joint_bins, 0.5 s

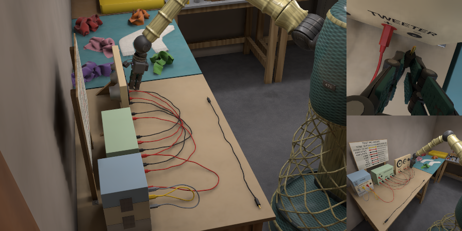R joints 149 58 -16 88 -56 -32 16, 643 -811 44, 23 -12 -97, -41 -91 1, 13. Torso joints 621. Base. Camera 1555 803 1193, -47 -66 -59, -80 60 -3

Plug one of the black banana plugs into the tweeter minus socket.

126 114 116 134 154 108 166 14 128 128 128 128
